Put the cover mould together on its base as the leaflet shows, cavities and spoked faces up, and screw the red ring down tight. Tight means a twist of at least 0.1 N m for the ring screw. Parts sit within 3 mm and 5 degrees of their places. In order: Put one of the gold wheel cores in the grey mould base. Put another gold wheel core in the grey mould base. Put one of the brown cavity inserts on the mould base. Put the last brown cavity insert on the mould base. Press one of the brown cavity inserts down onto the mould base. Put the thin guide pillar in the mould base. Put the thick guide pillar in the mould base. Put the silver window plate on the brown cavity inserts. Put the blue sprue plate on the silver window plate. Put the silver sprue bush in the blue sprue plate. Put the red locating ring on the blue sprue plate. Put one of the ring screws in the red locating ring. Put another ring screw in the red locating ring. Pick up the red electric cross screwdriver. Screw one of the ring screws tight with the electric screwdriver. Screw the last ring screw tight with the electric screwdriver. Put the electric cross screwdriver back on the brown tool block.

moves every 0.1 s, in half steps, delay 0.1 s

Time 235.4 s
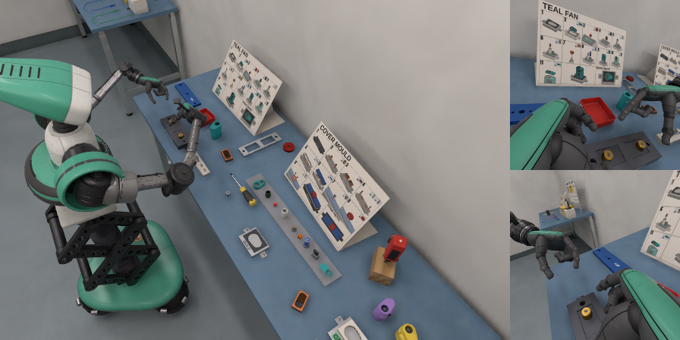C551 R412781554427566517521498598062t515494624i515599626m506544574r490540566l479539559e434750439 L387776580537557427411500454030t515484625i516422625m506456574r490460566l478461560e301771538

B482456498
B485463499
B489472499
B494484499
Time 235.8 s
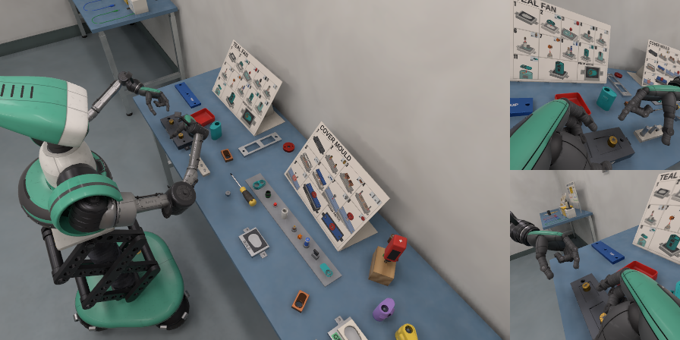C551 R416781533427566518522498598062t515494624i515599626m506544574r490540566l479539559e438750417 L392775558537558427411500455030t515484625i516422625m506456574r490460566l478461560e305771517

hold
hold
hold
hold
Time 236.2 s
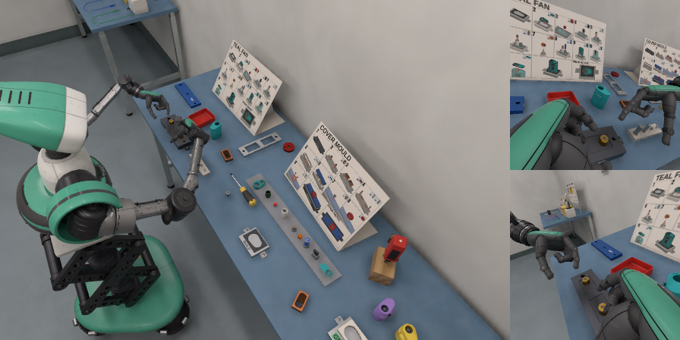C551 R417781531427566518522498598062t515494624i515599626m506544574r490540566l479539559e438750415 L392776556537557427411500455030t515484625i516422625m506456574r490460566l478461560e306771515

hold
hold
hold
hold
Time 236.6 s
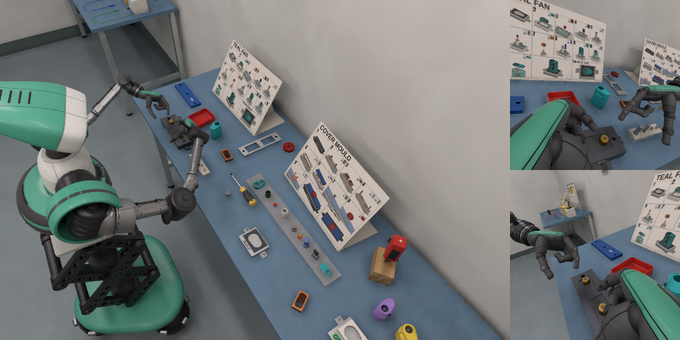C551 R417781530427566518522498598062t515494624i515599626m506544574r490540566l479539559e438750415 L393776556537557427411500455030t515484625i516422625m506456574r490460566l478461560e306771515

hold
hold
R506498483502494498500
R513498465504486496500
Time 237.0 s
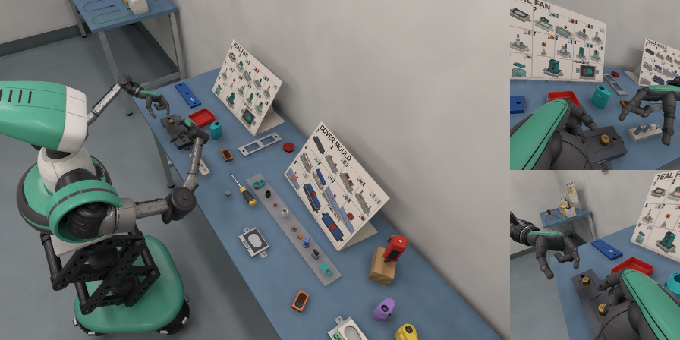C551 R417781530427566518522498598062t515494624i515599626m506544574r490540566l479539559e438750415 L392776556537557427411500455030t515484625i516422625m506456574r490460566l478461560e306771516

R521498446503476494500
R525500431503470492500
R530498421505464491500
R531498412507462491500
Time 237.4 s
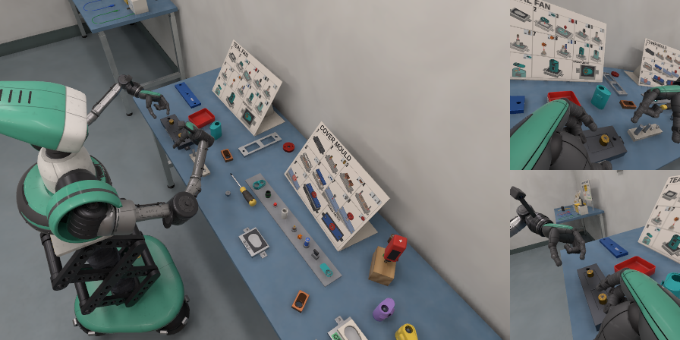C551 R420781520428569509508495600062t515494624i515599626m506544574r490540566l479539559e441751410 L392776556537557427411500455030t515484625i516422625m506456574r490460566l478461560e306771516

R531498410507460489500
R531498410505460489500e522490464
R531498410505460489500e521486468
R533498410505460489500e519488468
